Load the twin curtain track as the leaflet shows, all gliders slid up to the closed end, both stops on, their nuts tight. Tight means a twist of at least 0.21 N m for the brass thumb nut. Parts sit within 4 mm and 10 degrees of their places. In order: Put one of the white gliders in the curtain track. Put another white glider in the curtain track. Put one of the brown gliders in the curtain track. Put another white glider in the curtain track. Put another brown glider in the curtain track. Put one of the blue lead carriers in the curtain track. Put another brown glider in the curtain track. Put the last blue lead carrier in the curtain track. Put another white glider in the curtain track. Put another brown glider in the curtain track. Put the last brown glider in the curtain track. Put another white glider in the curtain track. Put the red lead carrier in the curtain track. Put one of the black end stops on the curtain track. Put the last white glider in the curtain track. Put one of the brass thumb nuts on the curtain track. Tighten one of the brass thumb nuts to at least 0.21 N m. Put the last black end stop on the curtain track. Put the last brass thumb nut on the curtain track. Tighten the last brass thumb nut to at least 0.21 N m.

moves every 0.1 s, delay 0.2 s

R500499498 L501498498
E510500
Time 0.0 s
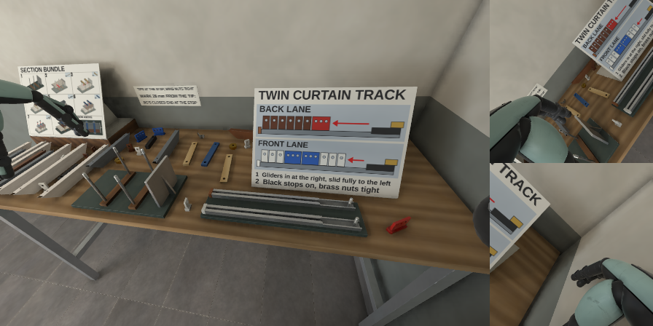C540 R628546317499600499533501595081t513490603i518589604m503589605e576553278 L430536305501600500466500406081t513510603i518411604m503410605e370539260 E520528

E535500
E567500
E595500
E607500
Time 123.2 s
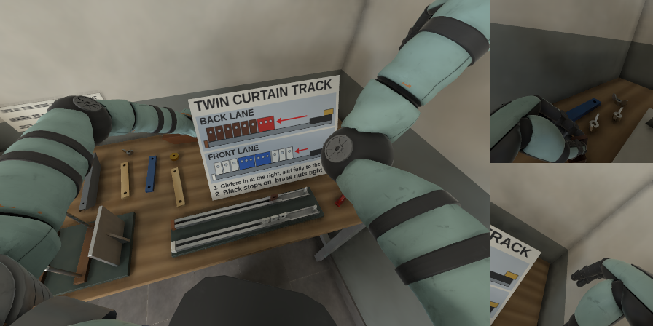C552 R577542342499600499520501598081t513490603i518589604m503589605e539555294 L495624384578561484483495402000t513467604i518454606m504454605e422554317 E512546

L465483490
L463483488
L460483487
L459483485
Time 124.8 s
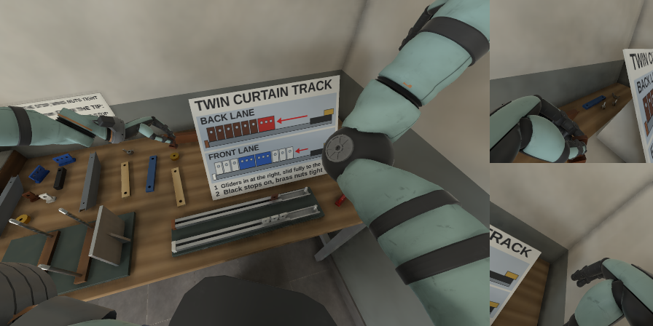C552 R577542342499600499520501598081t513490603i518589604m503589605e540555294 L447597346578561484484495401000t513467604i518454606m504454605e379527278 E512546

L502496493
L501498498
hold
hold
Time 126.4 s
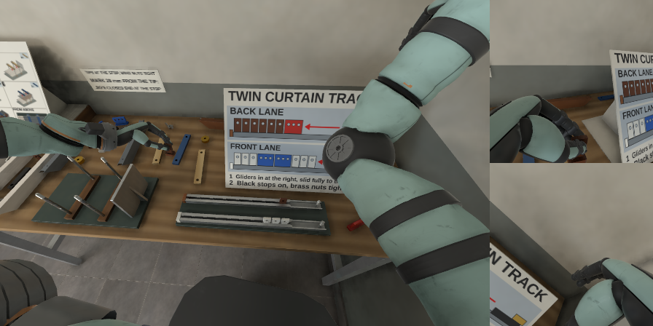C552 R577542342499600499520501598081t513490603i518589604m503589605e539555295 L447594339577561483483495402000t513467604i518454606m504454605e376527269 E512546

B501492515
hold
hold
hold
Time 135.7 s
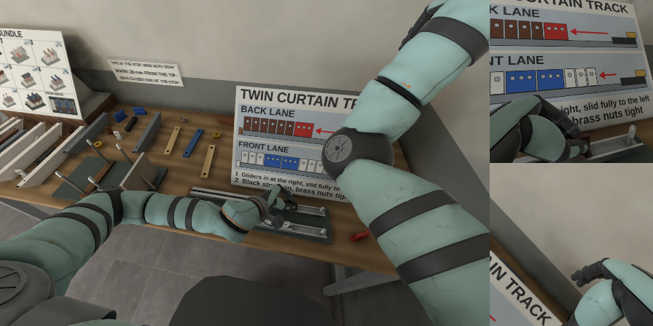C552 R577542342499600499520501598081t513490603i518589604m503589605e539555294 L532626311574567496487509401000t514467605i518455605m504454605e422600298 E512546

hold
hold
L500498498
L501498498t498494498i500504499m500502499
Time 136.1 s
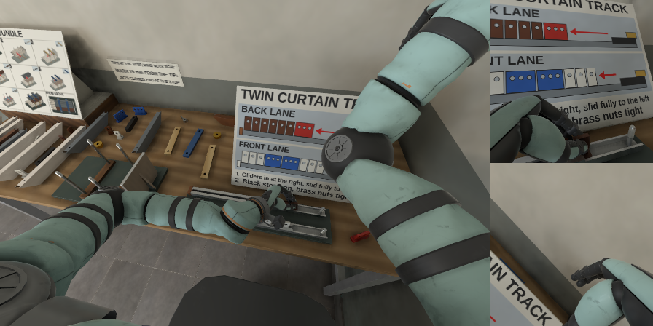C552 R577542342499600499520501598081t513490603i518589604m503589605e539555294 L532626311574567496487509401000t514467604i518455605m504454605e422600297 E512546

Lt499498500i500501500m500501500
L501499499t500501500i500499500m500499500
L501499499t500501500m500499500
Lt500502500i500498500m500498500
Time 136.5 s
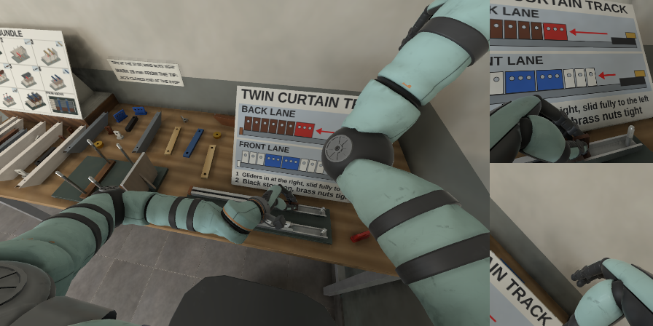C552 R577542342499600499520501598081t513490603i518589604m503589605e539555294 L532626311575567496487509401002t514468605i518454606m503453605e422600297 E512546

Lt500502500i500497500m500497500
Lt500506500i500494500m500494500
Lt499505500i500494500
hold
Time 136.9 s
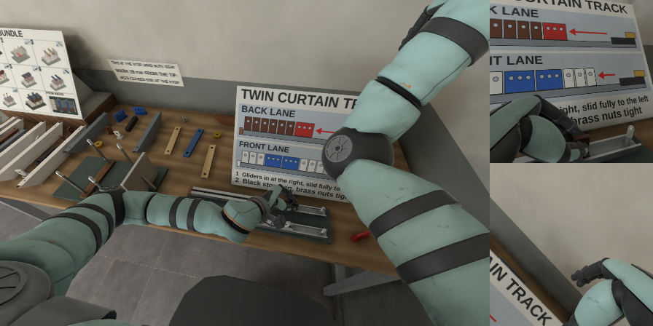C552 R577542342499600499520501598081t513490603i518589604m503589605e539555294 L532626311575567496487509401008t514471605i518451605m503450605e422600298 E512546

hold
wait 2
L500498499
L500494499
L500489499
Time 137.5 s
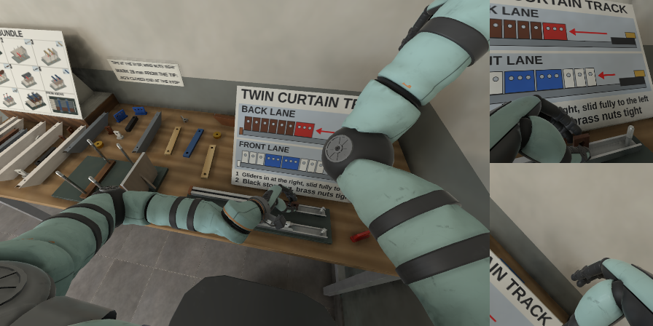C552 R577542342499600499520501598081t513490603i518589604m503589605e539555294 L532626311575566496487509401016t513475605i518446605m503446605e422600298 E512546

L500484499
L498479500500500501500e499488510
L490473506499500503500
L481468512498501505500
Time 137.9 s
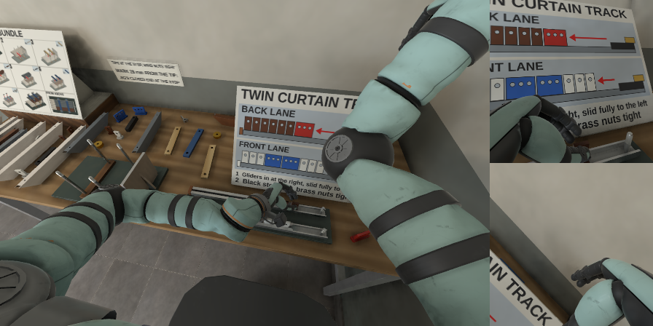C552 R577542342499600499520501598081t513490603i518589604m503589605e539555294 L532621311574567496487509401016t513475605i518446605m503446605e422597300 E512546

L475464516497501506500
L472463518497500507500e478453518
L470464518497500508500
L467467517498501509500
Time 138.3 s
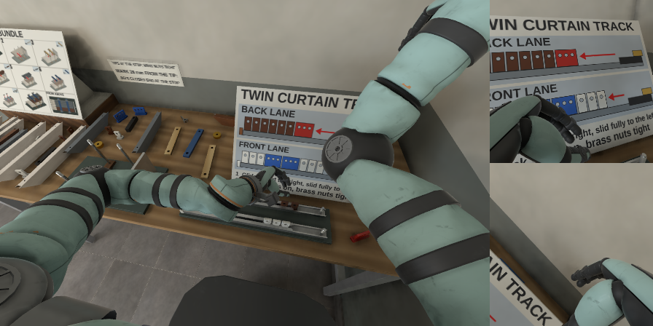C552 R577542342499600499520501598081t513490603i518589604m503589605e539555294 L525609316570571494486505401016t513475605i518446605m503446605e417587305 E512546

L464472516500502510500
L461476515501502512500
L459478515501501512500
L458479515502501512500
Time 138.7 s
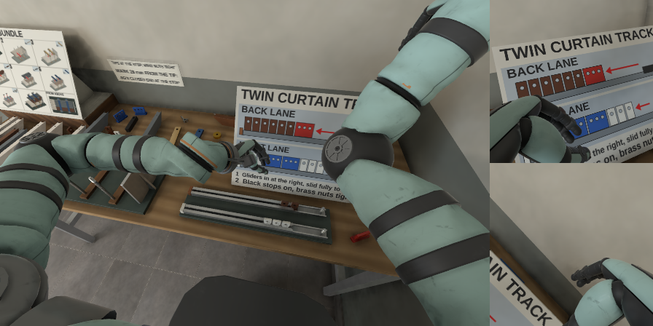C552 R577542342499600499520501598081t513490603i518589604m503589605e539555294 L510596324560579491485501401016t513475605i518446605m503446605e405566308 E512546

L458479515502502512500
L458479516502502513500
L459478516502501513500
L459478515502501512500
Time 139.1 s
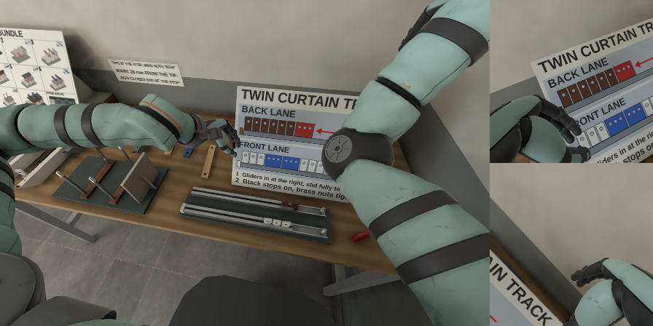C552 R577542342499600499520501598081t513490603i518589604m503589605e540555294 L491588331545589492482501402016t513475605i518446605m503446605e392549301 E512546

L459479516502502512500
L460480515502502512500
L467483512501501510500
L477488508501500507500
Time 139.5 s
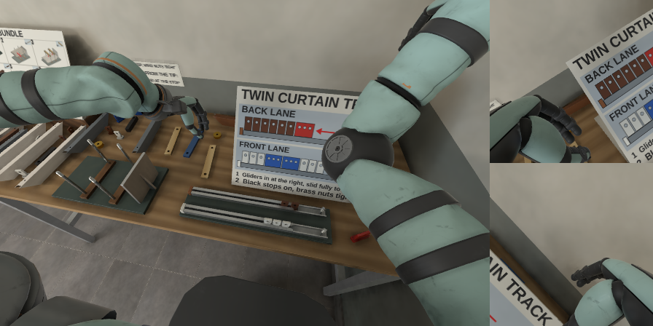C552 R577542342499600499520501598081t513490603i518589604m503589605e540555294 L471580338528596494480500402016t513475605i518446605m503446605e384537291 E512546

L489493504501500504500
hold
hold
L501499499
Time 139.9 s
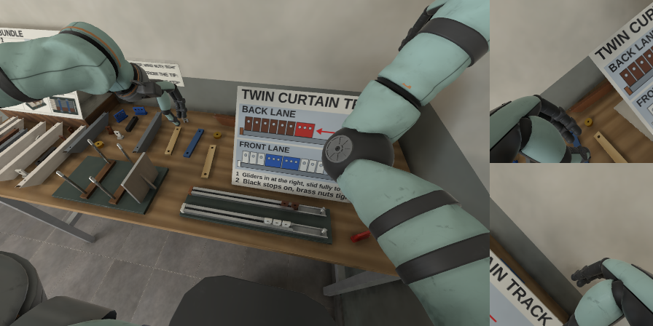C552 R577542342499600499520501598081t513490603i518589604m503589605e540555294 L460575343518598496479500402016t513475605i518446605m503446605e382533286 E512546

hold
B500503500
B500508500
B501514500
B501520500
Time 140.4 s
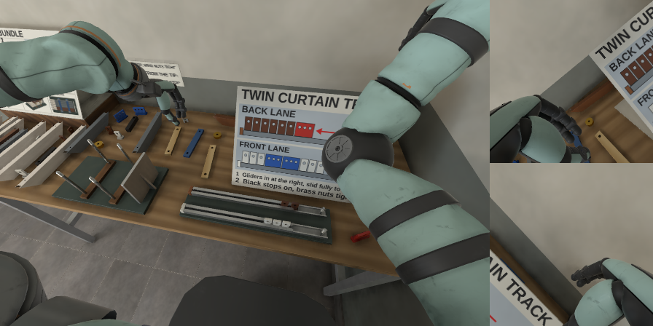C552 R577542342499600499520501598081t513490603i518589604m503589605e538555295 L460575343517598496479500402016t513475605i518446605m503446605e380533286 E512546

B501526500
B501532500
B501538500
B501542500
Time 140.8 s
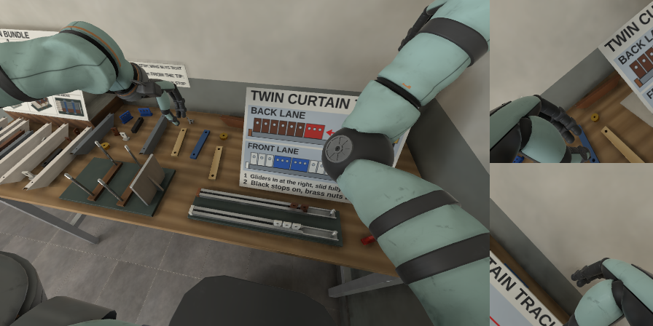C552 R577542342499600499520501598081t513490603i518589604m503589605e539555294 L460575343517598496479500402016t513475605i518446605m503446605e381533286 E512546

B502547500
B502551500
B502555500
B502559500
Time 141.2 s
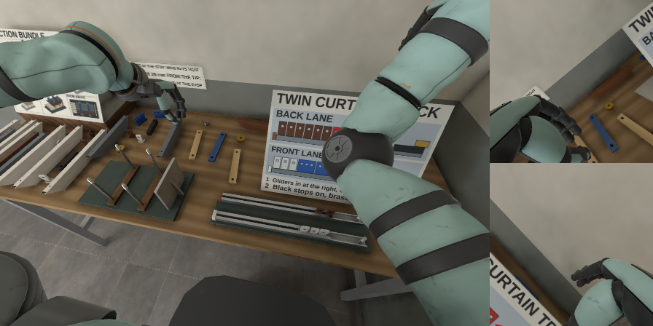C552 R577542342499600499520501598081t513490603i518589604m503589605e539555295 L460575343517598496479500402016t513475605i518446605m503446605e381533286 E512546

B502563500
B502566501
B502568501
B502569500
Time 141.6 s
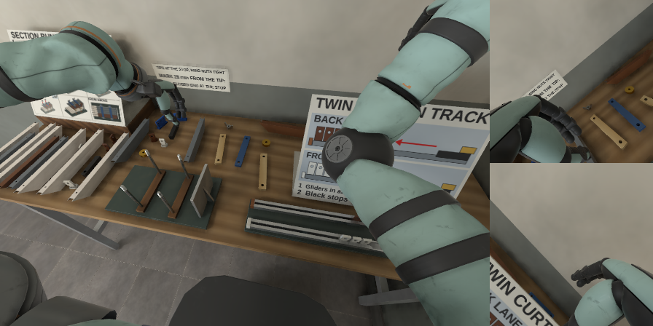C552 R577542342499600499520501598081t513490603i518589604m503589605e536555295 L460575343517598496479500402016t513475605i518446605m503446605e377533287 E512546

B503571500
B503572500
B502572500
B502572500
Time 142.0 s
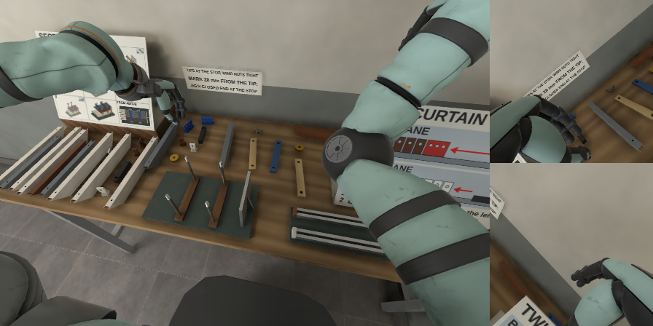C552 R577542342499600499520501598081t513490603i518589604m503589605e536555295 L460575343517598496479500402016t513475605i518446605m503446605e377533287 E512546

B503572500
B503571500
B502570501
B502568501
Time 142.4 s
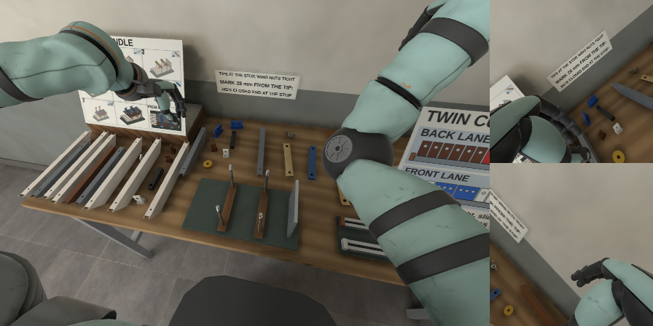C552 R577542342499600499520501598081t513490603i518589604m503589605e536555295 L460575343518598496479500402016t513475605i518446605m503446605e378533287 E512546

B502565500
B502562500
B502558500
B502554500
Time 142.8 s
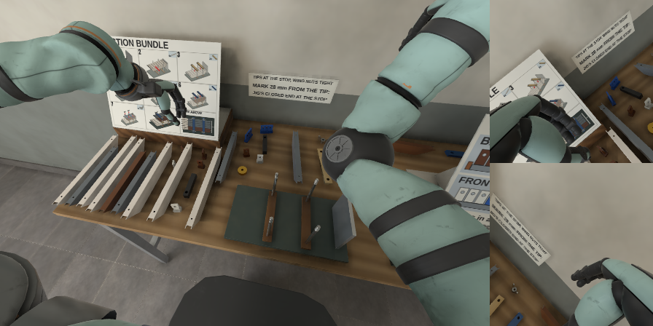C552 R578542342499600499520501598081t513490603i518589604m503589605e541555294 L460575343518598496479500402016t513475605i518446605m503446605e382533286 E512546

B502551500
B502547500
B501542500
B501536500
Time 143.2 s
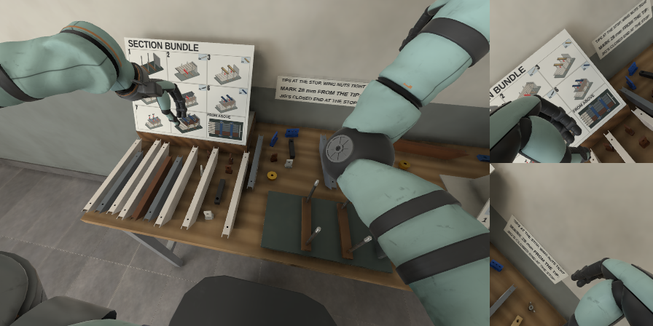C552 R578542342499600499520501598081t513490603i518589604m503589605e540555294 L460575343518598496479500402016t513475605i518446605m503446605e382533286 E512546

B501530500
B501525500
B501520500
B500514500
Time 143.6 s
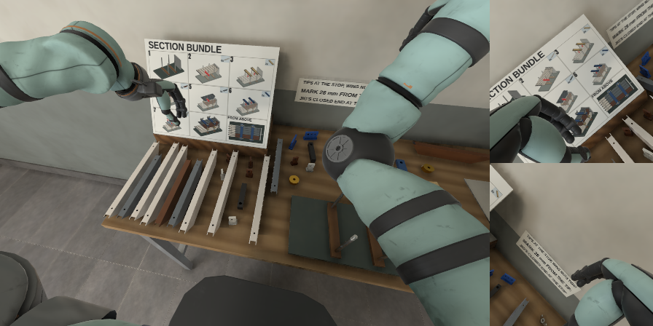C552 R578542342499600499520501598081t513490603i518589604m503589605e540555294 L461575343518598496479500402016t513475605i518446605m503446605e382533286 E512546

B500508500
hold
hold
hold
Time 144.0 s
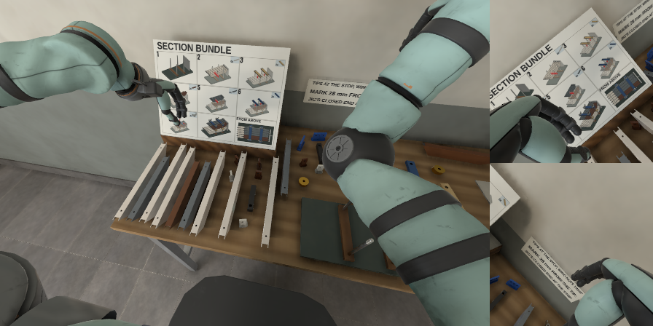C552 R578542342499600499520501598081t513490603i518589604m503589605e541555294 L461575343518598496479500402016t513475605i518446605m503446605e383533286 E512546

hold
hold
hold
R502498498500500499500
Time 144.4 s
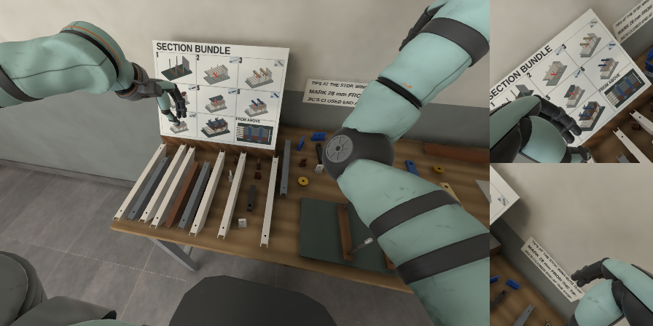C552 R577542342499600499520501598081t513490603i518589604m503589605e539555294 L460575343517598496479500402016t513475605i518446605m503446605e381533286 E512546

R506499497498501496500
R512498496496502491500
R518497494493503486500
R523496492490503481500
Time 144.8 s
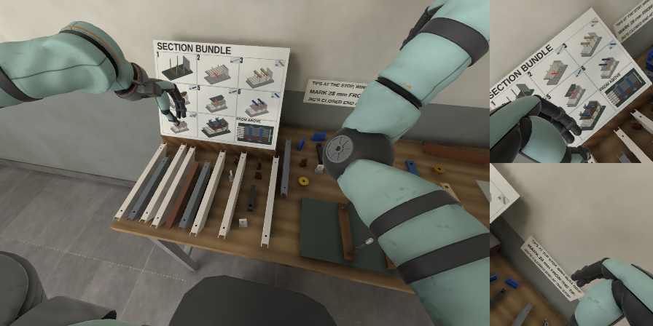C552 R579542342504600497521502598081t513490603i518589604m503589605e541555295 L460575343518598496479500402016t513475605i518446605m503446605e382533286 E512546

R527492489487505475500
R532488486484506470500e521508503
R534482483480508465500
R534476481476510460500
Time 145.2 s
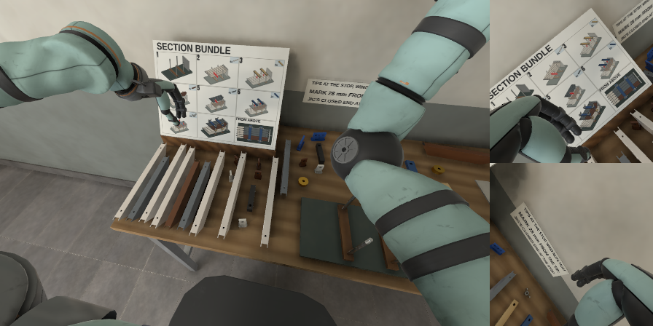C552 R590539338534592479529511595081t513490603i518589604m503589605e547557295 L460575343518598496479500402016t513475605i518446605m503446605e382533286 E512546

R531467479471512456500e528511500
R522459479466515453500
R509453483462518450500e532514497
R493451491457522447500
